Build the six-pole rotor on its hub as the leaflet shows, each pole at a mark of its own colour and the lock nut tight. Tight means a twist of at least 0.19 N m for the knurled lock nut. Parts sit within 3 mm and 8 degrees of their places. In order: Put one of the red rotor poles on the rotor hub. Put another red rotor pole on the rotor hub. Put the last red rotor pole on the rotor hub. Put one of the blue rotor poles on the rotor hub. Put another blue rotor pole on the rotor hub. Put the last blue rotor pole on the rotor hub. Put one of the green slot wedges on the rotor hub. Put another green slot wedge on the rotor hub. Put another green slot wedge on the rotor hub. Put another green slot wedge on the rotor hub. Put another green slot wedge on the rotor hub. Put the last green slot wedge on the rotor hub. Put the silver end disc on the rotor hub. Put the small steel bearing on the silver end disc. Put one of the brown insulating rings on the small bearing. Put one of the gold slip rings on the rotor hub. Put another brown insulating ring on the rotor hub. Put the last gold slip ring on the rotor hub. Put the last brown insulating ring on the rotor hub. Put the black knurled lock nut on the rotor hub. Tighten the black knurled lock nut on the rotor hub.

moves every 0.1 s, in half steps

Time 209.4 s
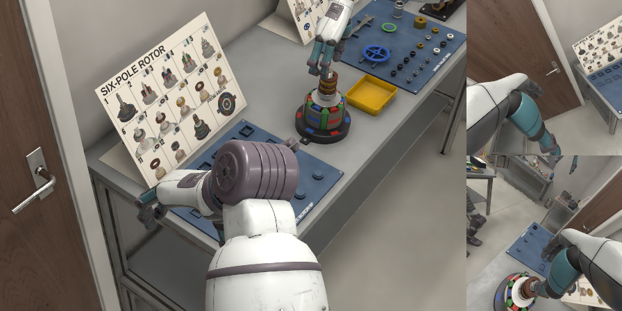C545 R560751579499600500444500417059t521518653i534597654m509598654e682701580 L484700406500600500586500449119t521514652i530370654m506370654e522702293

R446504384500462498500e432490505
R443524377500464498500m500499500e426496504
R443526379498466500500t500501500i500499500e418500503
R443526379498468500500t500503500m500499500e419498499
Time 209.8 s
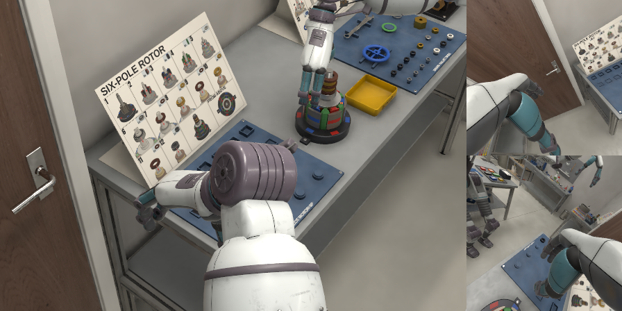C545 R549755555500600501465501406057t522519653i534597655m509597654e667699581 L484700406500600500586500449119t521514652i530370654m506370654e522702293

R445528378498468500500t500501500i500499500e414496496 Le498502498
R443524377500468502500t500502500i500499500m500499500e404498492
R445534378498468500500t500501500i500499500m500499500e398508489
R439526379500466502500t500503500i500499500e391504482 Le500498500
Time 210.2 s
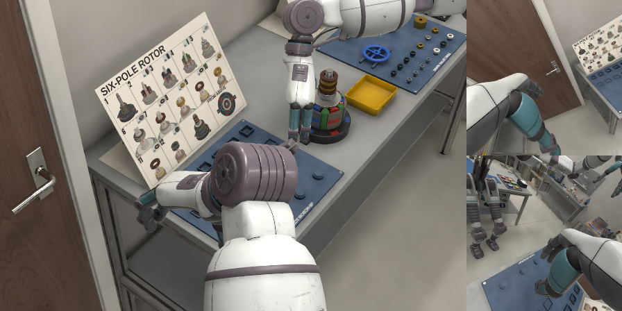C545 R538761530500600501487501401054t522521653i534596655m509596654e648699579 L484700406500600500586500449119t521514652i530370654m506370654e522703294

R441530379500462500500t499500500i500499500e383506475
R445538378498454500500t500502500i500499500m500499500e376514467
R449552380498450500500t500506500i500496500m500497500e369522458
R450562386500456500500t500500501i500499500m500500501e376530453
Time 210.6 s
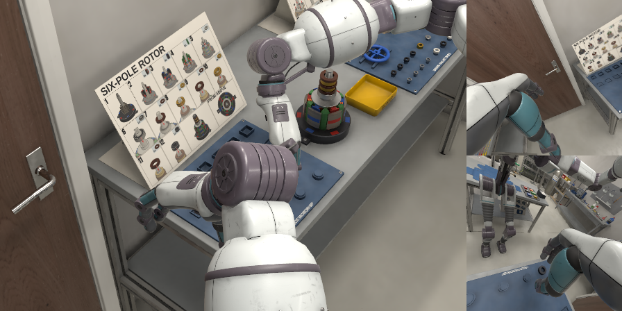C545 R528769506500600500519500402048t522525653i534593655m509594654e623702573 L484700406500600500586500449119t521514652i530370654m506370654e522703293

R448568396500464502500t500498500m500499500e390532452
R460592412500472500500i500501500e403546452
R467602430500474502500t500499500e416552454
R479596454500478502500i500499500e441550464
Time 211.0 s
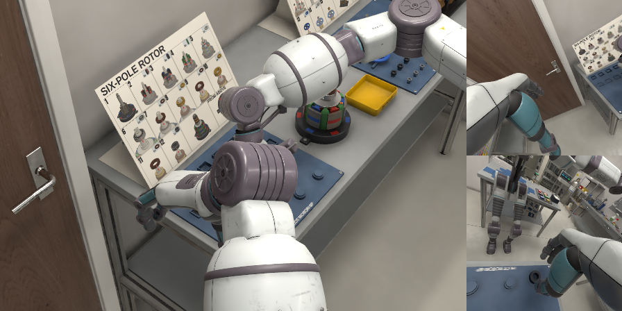C545 R520787489500600500538500408051t521522653i534594655m509594654e603710563 L484700406500600500586500449119t521514652i530370654m506370654e522702293

R490580476500482502500e463542476
R497544491500490502500
R501518496
hold
